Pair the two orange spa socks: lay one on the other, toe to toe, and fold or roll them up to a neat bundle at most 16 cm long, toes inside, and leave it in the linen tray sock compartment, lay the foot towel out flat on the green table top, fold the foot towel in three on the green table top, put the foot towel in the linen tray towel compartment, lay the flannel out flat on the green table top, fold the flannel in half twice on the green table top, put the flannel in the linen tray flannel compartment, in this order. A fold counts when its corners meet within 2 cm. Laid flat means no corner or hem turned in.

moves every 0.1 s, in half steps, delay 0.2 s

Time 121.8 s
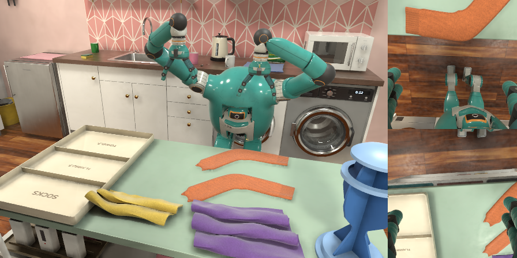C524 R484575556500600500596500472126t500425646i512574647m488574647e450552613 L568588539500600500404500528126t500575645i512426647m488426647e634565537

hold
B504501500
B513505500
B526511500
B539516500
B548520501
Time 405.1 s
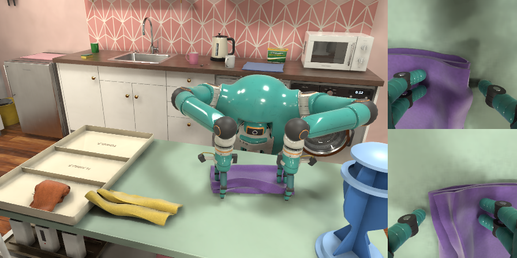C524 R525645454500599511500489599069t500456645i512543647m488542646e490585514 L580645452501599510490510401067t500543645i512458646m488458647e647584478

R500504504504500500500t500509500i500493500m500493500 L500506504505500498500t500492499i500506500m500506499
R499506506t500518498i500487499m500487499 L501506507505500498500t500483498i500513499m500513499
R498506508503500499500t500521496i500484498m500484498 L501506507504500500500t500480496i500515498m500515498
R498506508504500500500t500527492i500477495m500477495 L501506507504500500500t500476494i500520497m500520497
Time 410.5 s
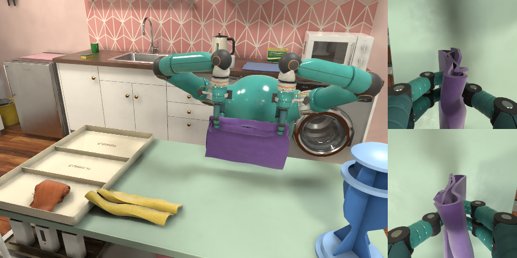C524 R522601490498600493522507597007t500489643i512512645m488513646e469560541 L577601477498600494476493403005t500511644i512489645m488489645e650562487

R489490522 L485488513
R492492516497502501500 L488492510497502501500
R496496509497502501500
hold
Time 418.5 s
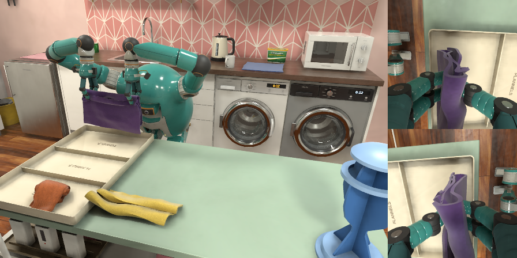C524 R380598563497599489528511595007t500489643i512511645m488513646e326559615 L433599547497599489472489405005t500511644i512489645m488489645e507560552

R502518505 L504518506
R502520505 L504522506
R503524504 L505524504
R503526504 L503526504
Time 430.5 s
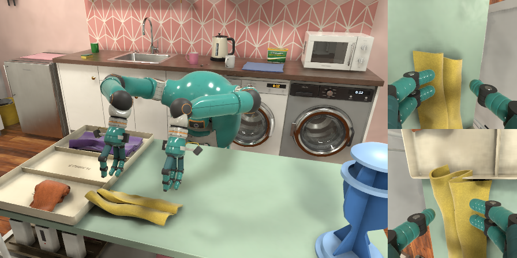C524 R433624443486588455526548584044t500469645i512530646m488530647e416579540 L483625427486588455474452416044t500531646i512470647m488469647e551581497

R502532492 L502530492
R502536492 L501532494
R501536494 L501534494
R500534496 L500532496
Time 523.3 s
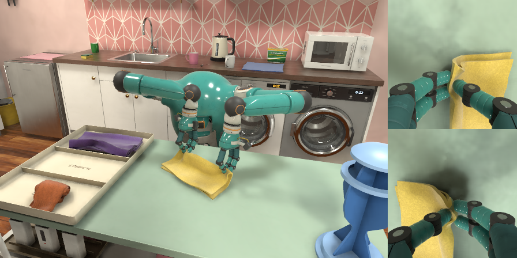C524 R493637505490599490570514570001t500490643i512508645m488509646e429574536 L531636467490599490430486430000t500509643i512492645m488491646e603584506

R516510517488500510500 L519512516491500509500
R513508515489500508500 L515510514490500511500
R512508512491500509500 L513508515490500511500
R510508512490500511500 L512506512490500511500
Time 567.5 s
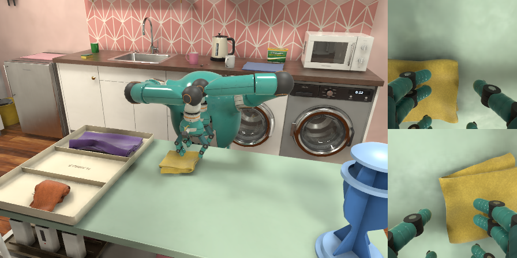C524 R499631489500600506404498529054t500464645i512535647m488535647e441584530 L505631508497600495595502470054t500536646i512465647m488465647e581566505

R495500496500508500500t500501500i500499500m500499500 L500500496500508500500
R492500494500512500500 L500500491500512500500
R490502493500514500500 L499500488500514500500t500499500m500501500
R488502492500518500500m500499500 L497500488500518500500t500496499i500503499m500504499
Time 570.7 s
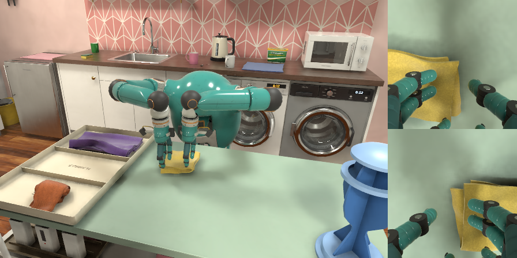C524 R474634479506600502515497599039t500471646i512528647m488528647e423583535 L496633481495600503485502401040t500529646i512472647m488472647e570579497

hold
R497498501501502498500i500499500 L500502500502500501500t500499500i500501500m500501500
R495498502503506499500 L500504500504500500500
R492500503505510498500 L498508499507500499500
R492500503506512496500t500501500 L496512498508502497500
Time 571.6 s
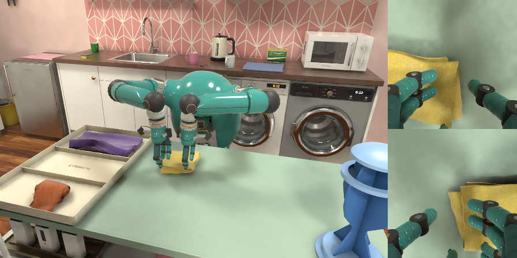C524 R472634480508599506524492597039t500472646i512527647m488528646e422583536 L495636480497599510483509402039t500528646i512473647m488472647e568582497

R488504507511524492500i500499500m500499500 L498516499512500497500
R488506507511524492500 L500516500512500499500
R488506505512526493500 L500516500507502499500
R490504506512526493500t500501500 L498516499
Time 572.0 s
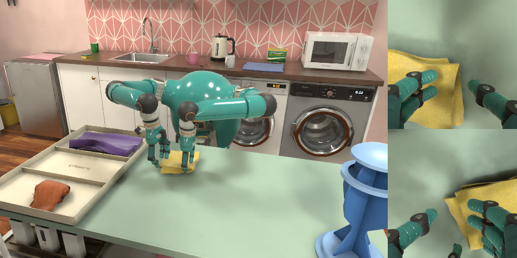C524 R469634481515598511540484590037t500473645i512527647m488527646e419585537 L495639480498598519484519403038t500528646i512473647m488473647e566585496

R490506506512526493500i500499500m500499500 L500516500503500499500
R492506507511526492500 L500514500
R493508505511526492500 L500512500i500501500
R494506504512524493500 L499508502t500497500i500504500m500503500
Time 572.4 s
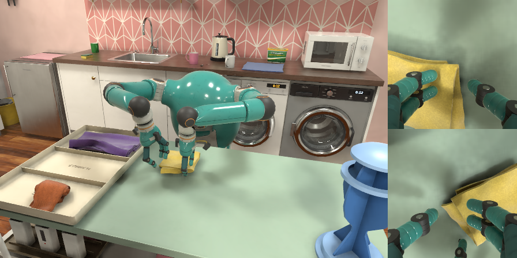C524 R467635482523596516555474579036t500473645i512526647m488526646e416587537 L495643480499597523483523404038t500528646i512473647m488473647e564587495

R496506503512524493500t500504499i500497499m500497499 L501506503503500499500t500494498i500504499m500504499
R496508503511526492500t500501500i500500501m500501500 L502504505505500498500t500487496i500509498m500509498
R498508504511524492500i500499500m500499500 L502504505507500499500t500481493i500514496m500515496
R500508504510522494500 L500504504507500499500t500482493i500515495m500516495
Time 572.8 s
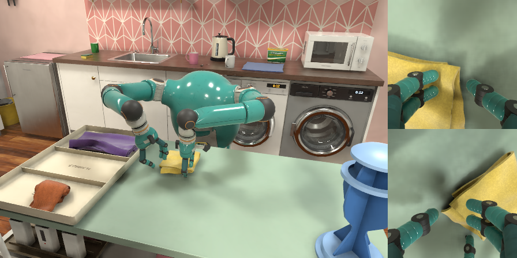C524 R466637483532593519567464564033t500474645i512525646m488525646e414589539 L495644481499597524483524404034t500526645i512475646m488475646e564588495

R502510501506514496500 L501502503507500499500t500482492i500517494m500517494
R500510500 L500502504507500499500t500487495i500514496m500514496
R499510502 L502500505505500498500i500512497m500513496
R501512503 L501498507500500500500t500488495i500512496
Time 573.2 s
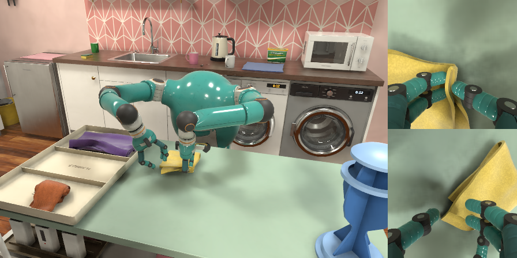C524 R466638484539590520574457551032t500475645i512524646m488524646e411591540 L495644482500595530483529406003t500507639i512487642m488488643e563589495

R501512503 L502498510490500502500t500487495i500513496m500514495e514484503
R501510503 L502498510485500504500t500486494i500513495
R502508501 L501498507488500501500i500514494m500515494
R502508501 Lt500485492m500516493
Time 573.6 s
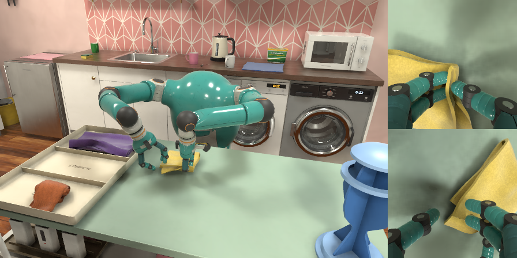C524 R466641485539590520575457551032t500475645i512524646m488524646e410593540 L495644483499596529483529406001t500507640i512489644m488488644e564588495

R500506500 L500502500500500500500i500515494
R500504500
hold
Lt500484492m500516493
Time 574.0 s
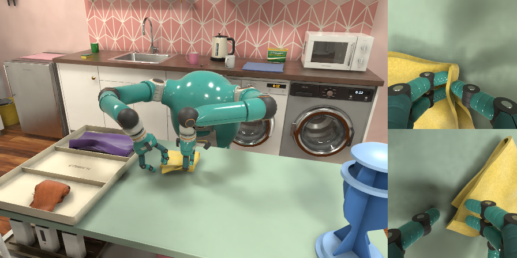C524 R467642485539590520575457551032t500475645i512524646m488524646e410593540 L495644484499597524483524404001t500507641i512489644m488489645e566586495

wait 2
R504500500t500502500i500499500m500499500 Li500515493m500517493
R509500500t500508498i500495499m500495499
R508502502501500498500t500505500i500496500m500496500 Li500516493
R507502504t500504500i500496500m500496500 Lt500483491
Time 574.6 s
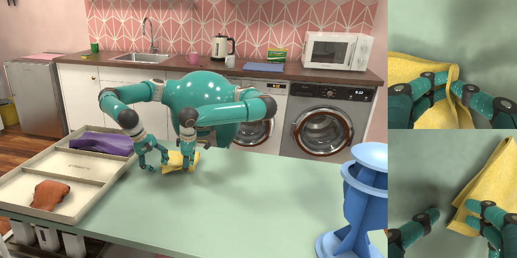C524 R467643485539590520575457551032t500475645i512524646m488524646e410593540 L495643484499597524483524404001t500507641i512490645m488488645e566587495

R505500503499500502500t500503501i500496501m500497501 Lm500517492
R507498504496500505500t500504501i500496501m500497501
R507496504492500512500t500504500i500496500m500496500
R505496503489500519500t500505500i500494500m500495500
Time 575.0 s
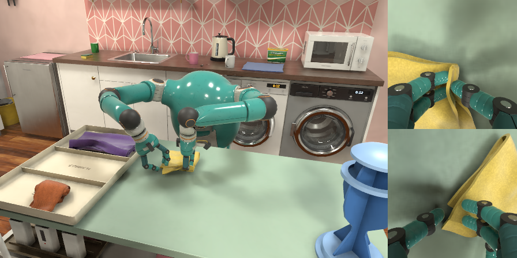C524 R469643485539590520575457551021t500482645i512519646m488519646e410594540 L495643484499597524483524404001t500507642i512490645m488489645e566587495

R505496503489502519500i500494500m500495500
R505496504490502515500m500495500
R501498503494500508500t500509496i500493497m500493497
Rt500517492i500487494m500487494
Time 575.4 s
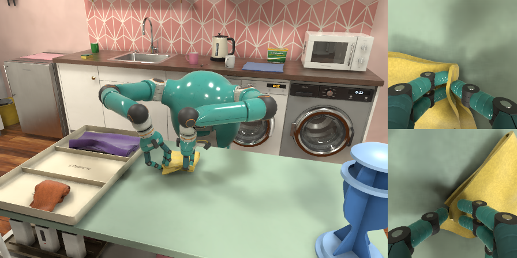C524 R470642486529595513579469553010t500487645i512513647m488514647e411590540 L495643484499597524483524404001t500507642i512490645m488489645e566587495

Rt500514494i500490496m500490496
Ri500491496m500491497
Rt500518490i500486493m500486494
Rt500519489i500485493m500484493
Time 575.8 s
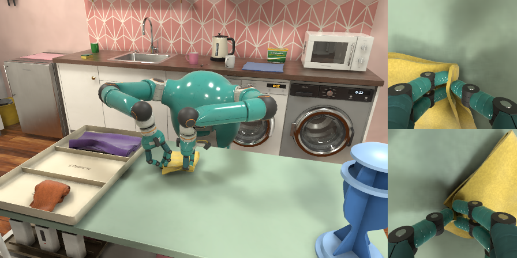C524 R470642486525596510580473554000t500494643i512507645m488508644e411588541 L495643484499597524483524404001t500507642i512490645m488489645e566587495

hold
Rt500517490m500484493
Ri500489495
hold
Ri500488494
Rm500483492
Rt500517489
R500498500
R500494500501500503500
R501488498
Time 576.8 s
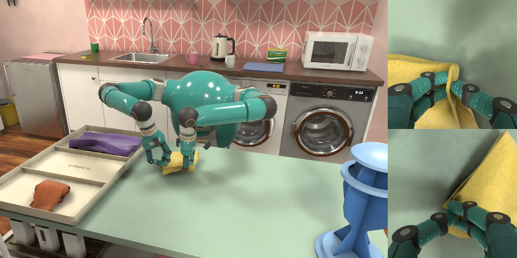C524 R470642486525596510580473554000t500499642i512502643m488507645e411588540 L495643484499597524483524404001t500507642i512490645m488489645e566587495

R501488494
R498490490
R497492488
R498494486
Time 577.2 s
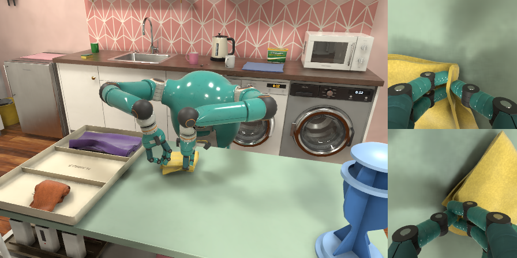C524 R470640486524596511580474554000t500499642i512502643m488506645e412587540 L495643484499597524483524404001t500507642i512490645m488489645e566587495

R499496484i500488494
R499500484
R501502485
R499504488 Lm500517492
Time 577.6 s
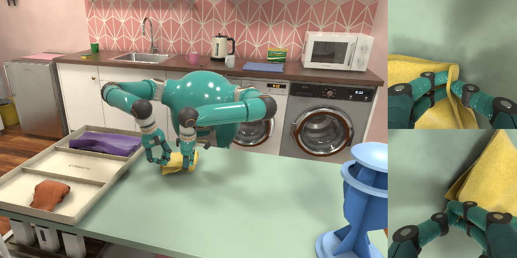C524 R470639483524596511580474554000t500499642i512502643m488506645e414587539 L495643484499597524483524404001t500507642i512490645m488489645e566587495

R500504491
R498504495
hold
hold
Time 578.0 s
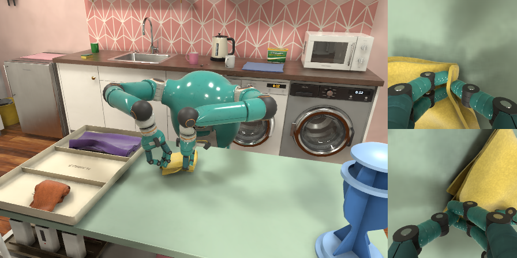C524 R471639481524596511580474554000t500500642i512502643m488506645e416588537 L495643484499597524483524404001t500507642i512490645m488489645e566587495

hold
R496504498
R497506496
R497510496
R498512495
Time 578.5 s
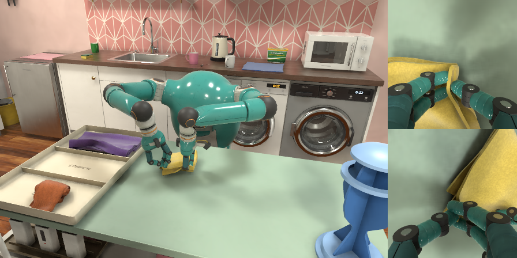C524 R471640480524596511580474554000t500500642i512502643m488506645e416588537 L495643484499597524483524404001t500507642i512490645m488489645e566587495

R498512495
R495510496t500516490
R490508493t500509495i500493497m500489495
R481504489t500497501i500503501m500498499
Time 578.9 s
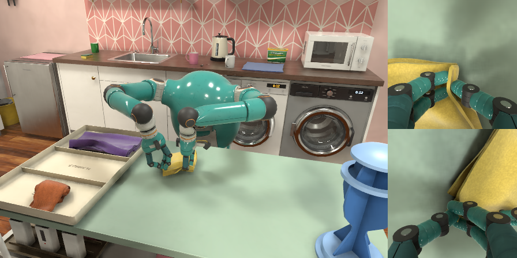C524 R471642480525596511580474554000t500500642i512502643m488506645e417589537 L495643484499597524483524404001t500507642i512490645m488489645e566587495

R478504489t500480504i500517503m500513501
R480504490t500487504i500509503m500504501
R487498491t500481502i500515502m500509500
R494492495t500494500i500506500m500503500
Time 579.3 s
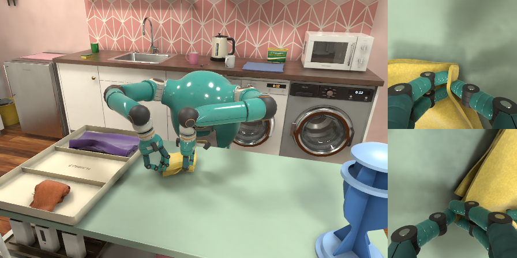C524 R468642478524596511580474554000t500493644i512506645m488513647e417590537 L495643484499597524483524404001t500507642i512490645m488489645e566587495

R496486498t500489500i500512500m500510500
R497482501t500492500i500510500m500510500
R502488501498496499500
R504496500498492499500i500504500
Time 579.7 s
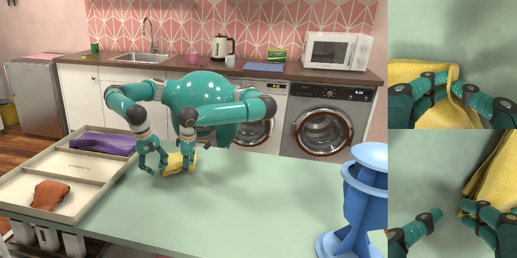C524 R466641477524596511580474554025t500478646i512520646m488520647e417589537 L495643484499597524483524404000t500507642i512490645m488489645e566587495

R505498498497486501500
R507496499496480503500m500500499
R511496501496474503500m500499500
R512496499496470503500
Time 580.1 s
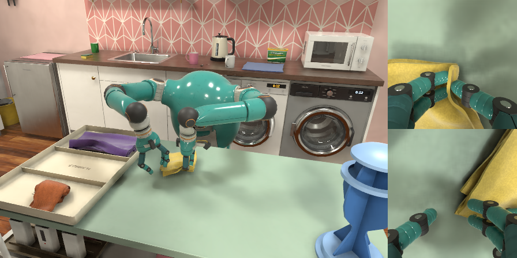C524 R467639477524597511577475559039t500471646i512527647m488528647e418588536 L495643484499597524483524404000t500507642i512490645m488489645e566587495

R512496499495470502500
R512496499495470502500
R511496501496468505500
R513496502496468505500t500501500i500499500
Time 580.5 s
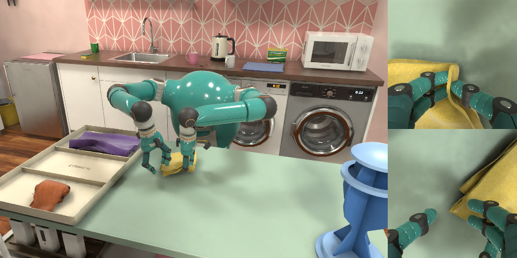C524 R469638477520597512563478574039t500471646i512528647m488527647e421588535 L495643484499597524483524404000t500507642i512490645m488489645e566587495

R511496501495468502500
R511496501495468502500
R511496501495468502500
R511496501496468503500m500499500
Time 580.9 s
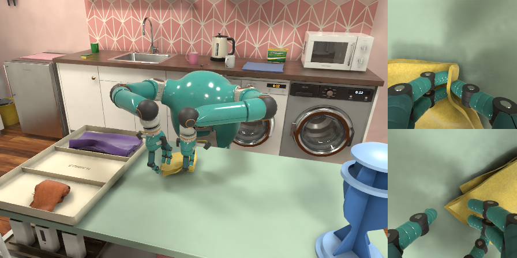C524 R471638477514598513544482588038t500472646i512527647m488527647e425587534 L495643484499597524483524404000t500507642i512490645m488489645e566587495

R511496501496470505500
R513496502494470504500
R511498501495472502500
R509498500497478501500
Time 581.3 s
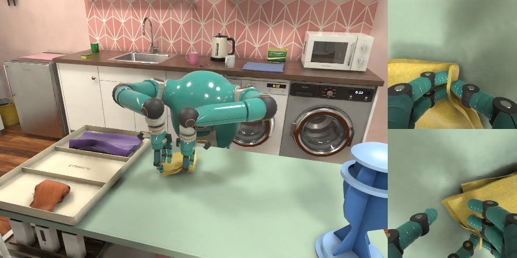C524 R473637477509599512522486596038t500472646i512527647m488526647e428587533 L495643484499597524483524404000t500507642i512490645m488489645e566587495

R506498501499484502500
R504498500497488501500
hold
R502500501
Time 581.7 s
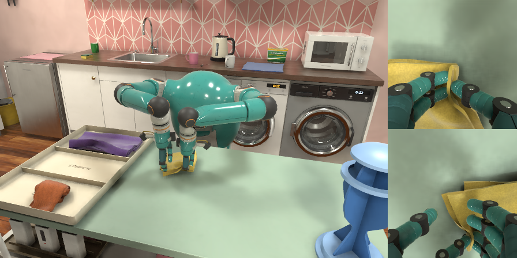C524 R475636477506599511505489599037t500472646i512527647m488526647e430586532 L495643484499597524483524404000t500507642i512490645m488489645e566587495

hold
hold
R499504497502498501500
R500506496504496500500t500501500i500499500m500499500
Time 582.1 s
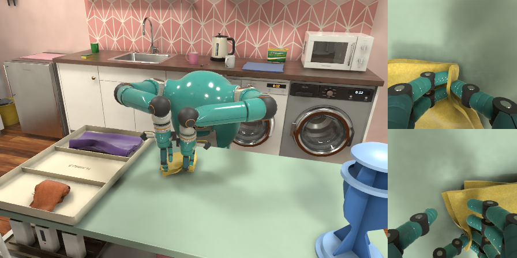C524 R476636478506599510503490599037t500472646i512527647m488526647e429586533 L495643484499597524483524404000t500507642i512490645m488489645e566587495

R502510496509494500500
R504514497509492500500
R504518497511492501500
R502518496511492501500
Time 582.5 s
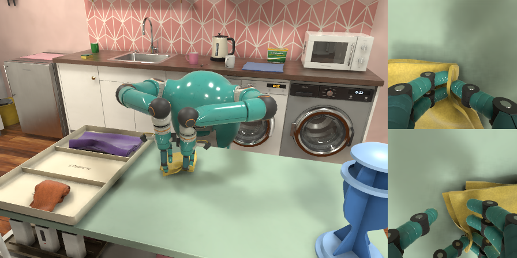C524 R476637477506599513500487599036t500473646i512526647m488526647e432587532 L495643484499597524483524404000t500507642i512490645m488489645e566587495

R502516496509492500500
R501516498509492500500
R500516500
R501518498m500501500
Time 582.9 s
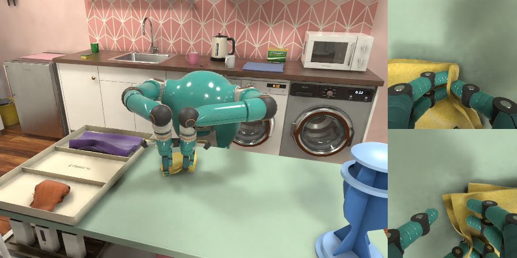C524 R476641477504598521494479598036t500473646i512526647m488525647e438590530 L495643484499597524483524404000t500507642i512490645m488489645e566587495

R498514499
R500510500500500500500t500503500i500497500m500497500
R499506502504500500500t500505499i500496499m500495499
R500506504506500501500t500512497i500491498m500491498
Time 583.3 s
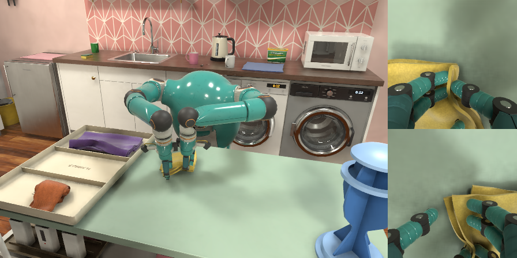C524 R476644477504597524492477597036t500473646i512526647m488526647e440592529 L495643484499597524483524404000t500507642i512490645m488489645e566587495

R501506507509500500500t500519493i500485495m500485495
R501504507511498501500t500519492i500484495m500484495
R501502503511498501500t500517493i500484495m500484495
R501500503508500502500t500513495i500487496m500487496
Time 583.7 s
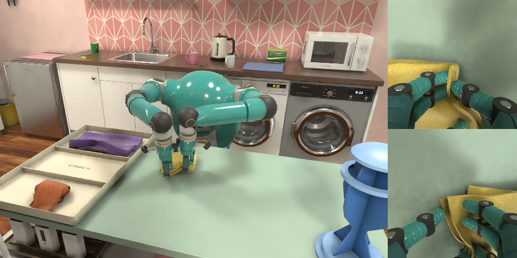C524 R476645478504596528492473596016t500485642i512518645m488518645e442593529 L495643484499597524483524404000t500507642i512490645m488489645e566587495

R500500504i500487496
R499500506t500512495m500488496
R499498506498500499500t500513494i500485495
R500498504496500500500t500514493i500485494m500487495
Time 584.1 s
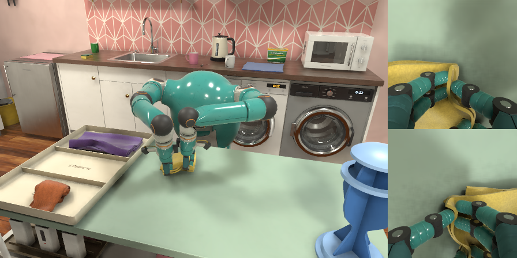C524 R476645479503594533492467594000t500494640i512512644m488509643e446594528 L495643484499597524483524404000t500507642i512490645m488489645e566587495

hold
R500500500498500499500t500513494i500485494m500488495
R500500500t500512495i500487495m500489496
Rt500515492i500484493m500487494
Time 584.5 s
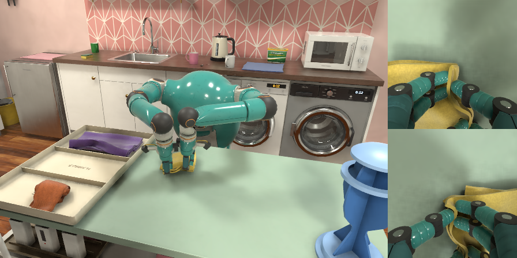C524 R476644480502595531492469595000t500494641i512511645m488508644e442593529 L495643484499597524483524404000t500507642i512490645m488489645e566587495

Rt500516492i500483493m500486494
Rt500516491m500485493
hold
Rt500517491i500482492
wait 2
R500498500 L500498500498500499500
R501494503497502501500m500485493 L500496500497498501500
R501488503494504499500 L501492503496498500500
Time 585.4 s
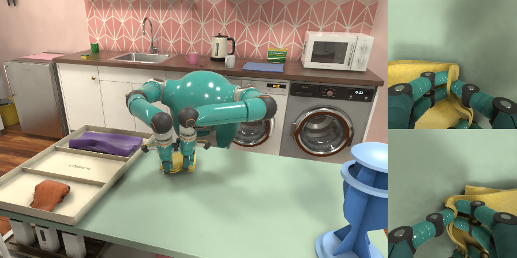C524 R476644480503595531492469595000t500494642i512512646m488508645e442593529 L495643484499597524483524404000t500507642i512490645m488489645e566587495

R500482504491504500500 L501486503496498500500m500517492
R499478506491504500500 L500482504493496501500
R500478509491504500500m500485493 L500482504492496503500
R499478511491504500500e467476513 L500482504492496503500e508494502
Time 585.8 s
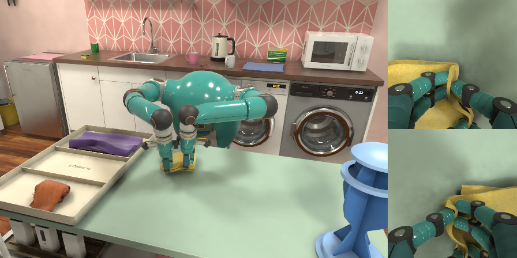C524 R476642480503596527494473596000t500494642i512512646m488508645e438591530 L495642484499598522484521404000t500507642i512490645m488489645e567585496

R498478513489506499500 L499482506493496501500e506484505
R499476515489506499500 L500484509491496500500
R497476519489504499500 L501482512491496500500
R497480521489504499500 L499482511493496501500
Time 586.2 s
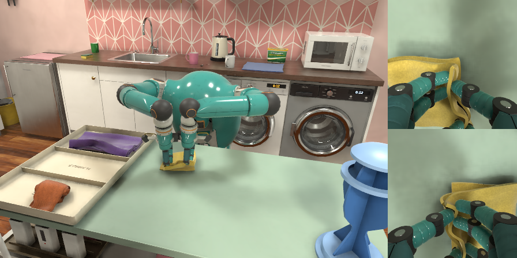C524 R476637482504598519497481598000t500494642i512512646m488508645e431587532 L495638485497599516487515402000t500507642i512490645m488489645e569582496

R497488521491506500500 L498484513493496501500
R497492521491506500500t500516491i500484493m500486493 L497486514493496501500
R498492523491504500500 L499486515493496501500
R498494523491504500500m500485493 L499490515493496501500
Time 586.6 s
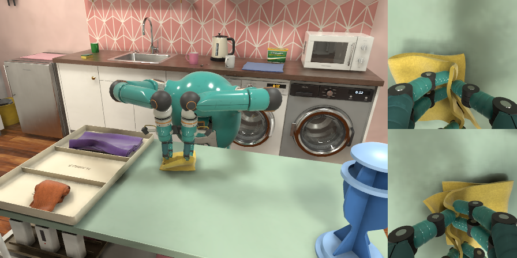C524 R476633486505599511501489599000t500495641i512509645m488507644e423583535 L495634488496599509490509401000t500507642i512491645m488489645e570579498

R497496519492504498500 L498492513493496501500
R497498514494504499500i500484492 L499496511
R497500510t500517491 L500498509498498499500
R497500505 L500500504
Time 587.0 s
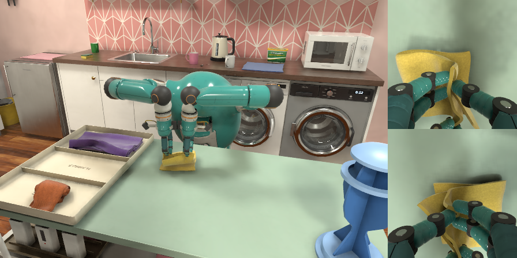C524 R475632491506600504504496600000t500495641i512508645m488506644e417582539 L495632491495600504493503400000t500507642i512491645m488489645e572576499

R499500502500500500500
Ri500483492
Rt500517490m500484492
hold
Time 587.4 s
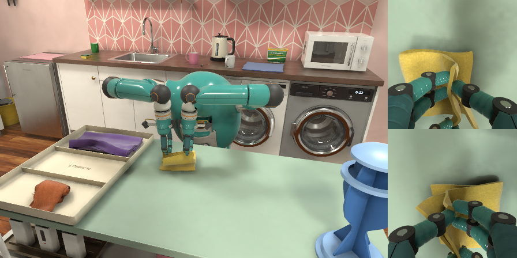C524 R475632492506600503505497600000t500496642i512508645m488506645e415581540 L495632492495600503494502400000t500507642i512491645m488489645e572576499

R500498504 L498498504
R500494509 L498494508
R500488513 L499488515
R502484519 L502484519
R502484523 L502482523
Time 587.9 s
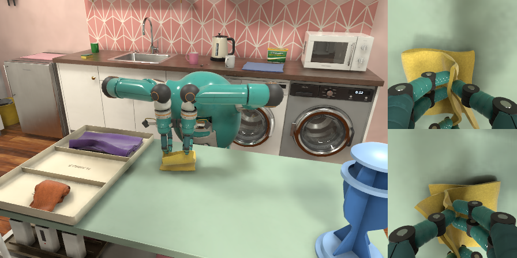C524 R475631493506600503505497600000t500496642i512508645m488506645e415581540 L495631493495600503494503400000t500507642i512491645m488489645e571575499

R501484525e490482511 L501484525
R501486525 L500486527
R500488522 L502488528
R499492524 L504492529
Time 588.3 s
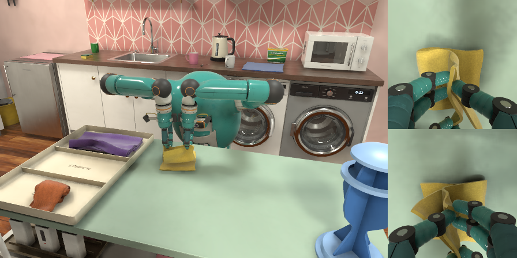C524 R475627498506600502505497600000t500496642i512508645m488506645e413578542 L495627498495600502494502400000t500507642i512491645m488489645e572573500

R501492525 L504492529
R501494525 L502492528
R502494523 L503494526
R502496519 L501496521
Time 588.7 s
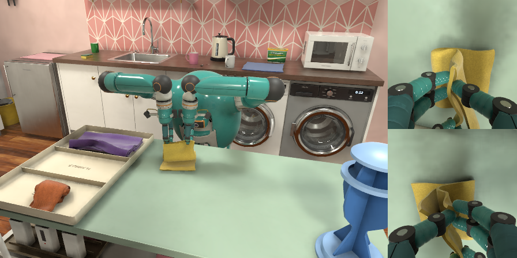C524 R475625504505600502505497600000t500496642i512508645m488506645e411576544 L495625504495600503494502400000t500507642i512491645m488489645e573571501

R501498512 L500496513
R501498507 L501498507
L501500503
R500500500 L500500500
